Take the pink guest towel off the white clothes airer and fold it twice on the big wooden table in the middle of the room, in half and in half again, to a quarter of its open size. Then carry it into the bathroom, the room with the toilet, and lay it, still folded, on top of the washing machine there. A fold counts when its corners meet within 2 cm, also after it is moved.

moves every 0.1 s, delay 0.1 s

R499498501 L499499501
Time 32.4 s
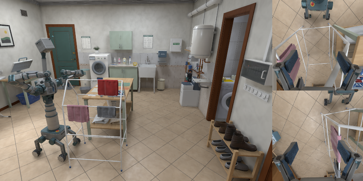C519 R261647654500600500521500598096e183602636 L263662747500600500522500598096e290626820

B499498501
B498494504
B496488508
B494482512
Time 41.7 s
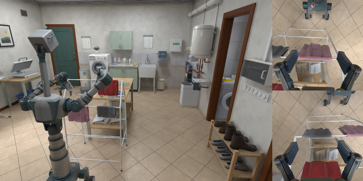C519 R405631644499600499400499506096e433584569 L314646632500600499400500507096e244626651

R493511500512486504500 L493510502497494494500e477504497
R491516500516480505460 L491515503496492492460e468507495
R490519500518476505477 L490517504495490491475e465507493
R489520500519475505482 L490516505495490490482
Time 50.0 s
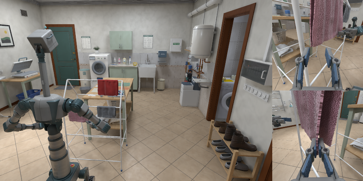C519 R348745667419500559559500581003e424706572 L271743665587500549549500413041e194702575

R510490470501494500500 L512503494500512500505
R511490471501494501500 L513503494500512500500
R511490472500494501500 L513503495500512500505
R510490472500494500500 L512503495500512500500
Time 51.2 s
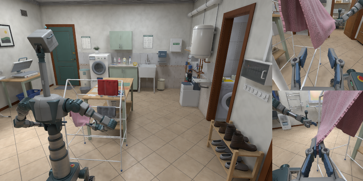C519 R359735637409500541541500591003e441688558 L284748660600500507507500400055e202704594

L500498499
hold
hold
hold
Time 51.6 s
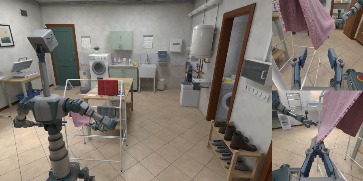C519 R359735637409500541541500591003e441688558 L284748660600500507507499400055e202704594

hold
hold
hold
hold
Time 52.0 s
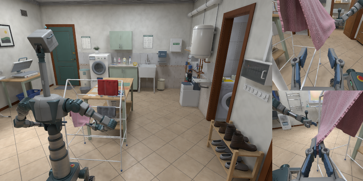C519 R359735637409500541541500591003e441688558 L284748660600500507507499400055e202704594

hold
hold
hold
hold
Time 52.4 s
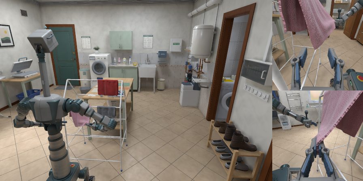C519 R359735637409500541541500591003e441688558 L284748660600500507507499400055e202704594

L503501500501500499500
L507504501501501498500
L513508503500502495500
L519511505500502493500
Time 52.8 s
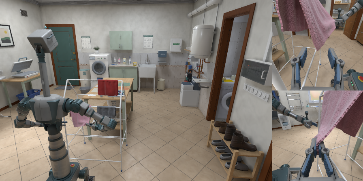C519 R359735637409500541541500591003e441688558 L286749660600498506506500400055e205705595

L524514506501502492500
L525515507501502492500
L525514506500502493500
L525511505500502494500
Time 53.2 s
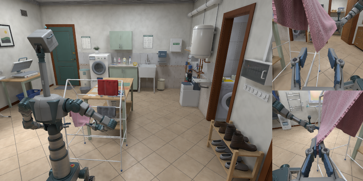C519 R359735637409500541541500591003e441688558 L295755663599486503503500400055e221712602

L522506503501501496500
L520501501501501498500
L518498500
L516496500
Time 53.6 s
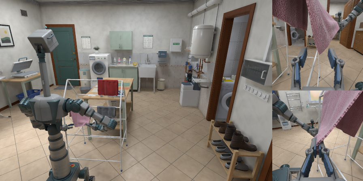C519 R360735637409500541541500591003e441688558 L305759664598479500500500400055e237713609

L515495500
L514495499
L510496499
L505497499
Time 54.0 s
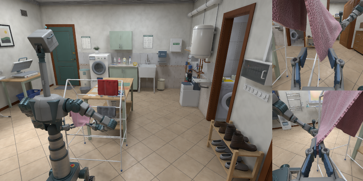C519 R360735637409500541541500591003e441688558 L313757665598479500500501400055e240714609

L502498499
hold
hold
L499498500500500500460
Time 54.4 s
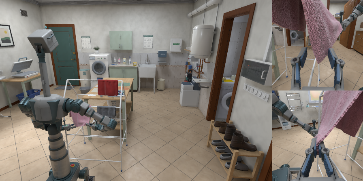C519 R359735637409500541541500591003e441688558 L315757664598479500500501400055e240714609

L499498500500500500460
L499498499500500500460
L499498499500500500461
L499498499
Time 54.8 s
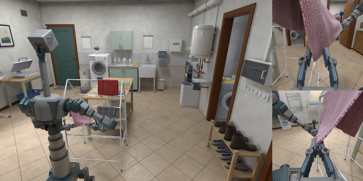C519 R359735637409500541541500591003e441688558 L315757665598480500500501400020e240714609

hold
hold
hold
hold
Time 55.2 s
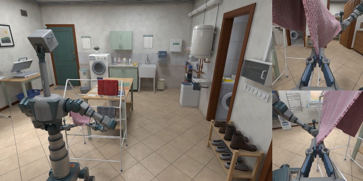C519 R359735637409500541541500591003e441688558 L315757665598480500500500400003e240714609

hold
hold
L498499498
hold
L499498499
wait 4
R500495499498499500500 L499492497498500500500
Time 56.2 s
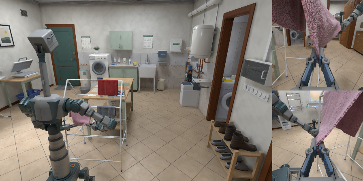C519 R359735637409500541541500591003e441688558 L314757664598480500500500400003e240714609

R501489500496499501500 L498484495496499501500
R502482501494499501500 L495472491493498503500e456497481
R502477502491498502500 L494462487490498504500
R503472502489497502500 L494456484488499505500
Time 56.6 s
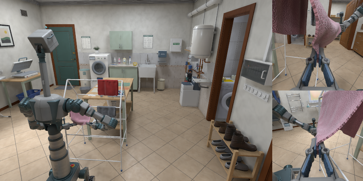C519 R360731637408501540540506591003e444684559 L314751663598483503502494400003e228714603

R504469502488497503500 L494452483487498505500
R504468503487497503500 L494449482487498505500
R504468503487497503500 L494448481486498505500
R504468503488497503500 L494449481486498505500
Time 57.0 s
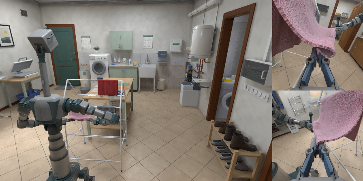C519 R362719639407505536536524590003e449673561 L311731656599493509507476403003e206706596

R504468503488497503500 L493449482487498505500e463460507
R503467502488497502500 L493449483487498505500e467455511
R502465501488498502500 L493448484488498505500e472451513
R499458500490499501500 L493446486490499505500e476447514
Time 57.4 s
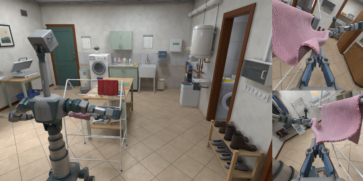C519 R364705640405508530531542586003e452663563 L309709649599504513514457411003e189688598

R494452498492499499500 L491445490492500504500e480445514
R490447496493500497500 L489444493494500504500e483444510
R488444495494500496500 L489443494495500505500e486447504
R488442495495500497500 L489442494495500505500e489452498
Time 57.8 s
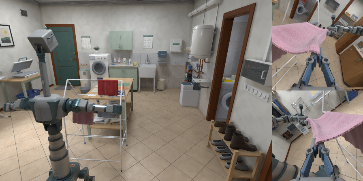C519 R362685640405514528531553579003e455650561 L305685644598514514519448417003e179663604

R488442495495501497500 L489442494495500504500
R488443495495501497500 L489442495495499504500
R488442494495500497500 L490442495495499504500
R488442494494500497500 L490442494495500504500
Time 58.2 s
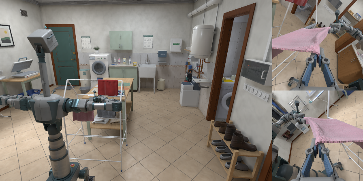C519 R357660638406523527535556575003e456641559 L299660642597522514524444421003e174643600

R487442495494501497500 L489442494495500504500
R487443495494501497500 L489443495495499504500
R488443495494500497500 L490443495495500504500
R488442495494500497500e490499550 L489442494495500504500
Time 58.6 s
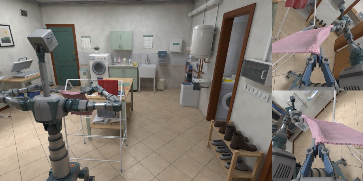C519 R353639636408530526539559571003e455644568 L295639641595529513529440425003e173634597

R488443495494501497500 L489442494495500504500
R488444494495501497500 L489444494496500504500e507476507
R488446494495500497500 L490447494496500504500
R491456495496500497500 L492457495496499503500
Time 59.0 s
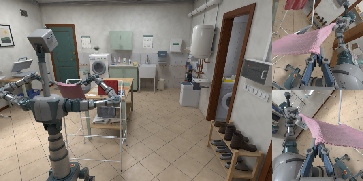C519 R347611635411538523544563565003e449640590 L290611639592538510534437430003e176624599

R494472496497501498500 L495473497498499502500
R497485497 L498485497499500501500
hold
L500498499
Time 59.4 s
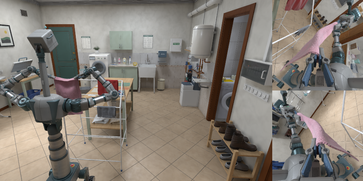C519 R344598634412542522546564561003e444632600 L287598638590542509537436433003e178618602

hold
hold
R500498498
L501499498
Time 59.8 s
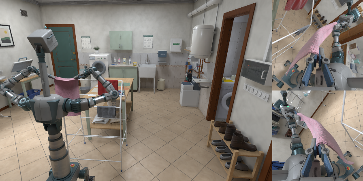C519 R344598634412542522546564561003e444632600 L287598638590542509537436433003e178618602

hold
hold
hold
hold
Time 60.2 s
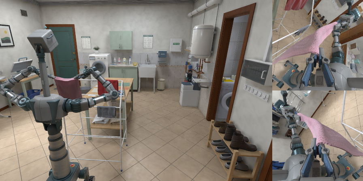C519 R344598634412542522546564561003e444632600 L287598638590542509537436433003e178618602

hold
hold
hold
hold
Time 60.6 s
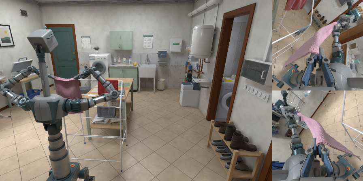C519 R344598634412542522546564561003e444632600 L287598638590542509537436433003e178618602

hold
hold
B500498500
B499493501
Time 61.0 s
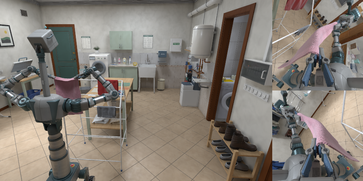C519 R344598634412542522546564561003e444632600 L288598638590542509537436433003e178618602

B497487502
B496481503
L507498497 B495474504
B494468504
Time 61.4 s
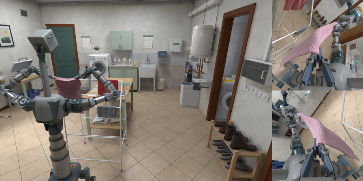C519 R347598633412543522546564562003e449632599 L290598637590542510537435433003e183618600

B493463505
B492458506
B491453507
B490448508
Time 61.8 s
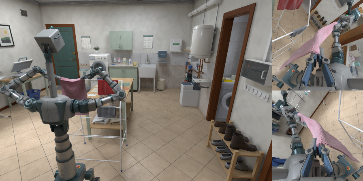C519 R363598629412542520545564562003e464632597 L307598632590542511538436434003e199617594

B489445508
B489441509
B488438509
B488435509
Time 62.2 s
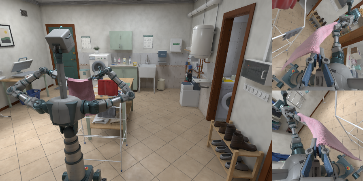C519 R385598624411542518543564563003e487632595 L328598625590542514540436435003e222618585

B487432510
B487431510
R502499499 B487430510
B487430510
